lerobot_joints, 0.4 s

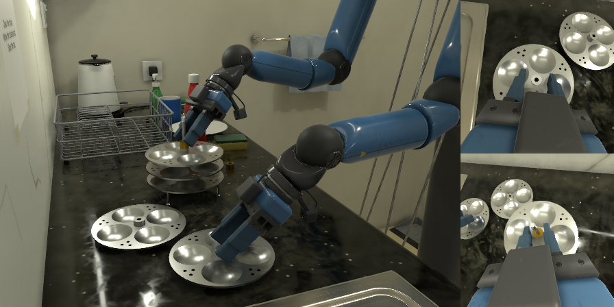R joints -19 16 87 7 -59 -10, 651 3 129, 63 32 -71, 46 -89 0, 27. L joints 15 9 80 17 -47 -25, 635 310 33, 71 -4 -71, -6 -100 0, 46. Torso joints 802. Base. Camera 772 909 403, -23 -92 -32, -97 24 0
{"right_j1.pos": -18.8, "right_j2.pos": 16.3, "right_j3.pos": 87.3, "right_j4.pos": 6.9, "right_j5.pos": -59.1, "right_j6.pos": -9.9, "right_grip.pos": 29, "left_j1.pos": 14.6, "left_j2.pos": 9.1, "left_j3.pos": 80.0, "left_j4.pos": 17.5, "left_j5.pos": -46.9, "left_j6.pos": -24.9, "left_grip.pos": 49, "t1.pos": 801.9, "forward.pos": 0.0, "left.pos": 0.0, "turn_left.pos": 0.0}

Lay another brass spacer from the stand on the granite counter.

{"right_j1.pos": -18.8, "right_j2.pos": 16.4, "right_j3.pos": 87.5, "right_j4.pos": 7.0, "right_j5.pos": -59.4, "right_j6.pos": -9.8, "right_grip.pos": 13, "left_j1.pos": 14.6, "left_j2.pos": 9.0, "left_j3.pos": 80.5, "left_j4.pos": 17.4, "left_j5.pos": -47.3, "left_j6.pos": -24.8, "left_grip.pos": 49, "t1.pos": 801.9, "forward.pos": 0.0, "left.pos": 0.1, "turn_left.pos": 0.0}
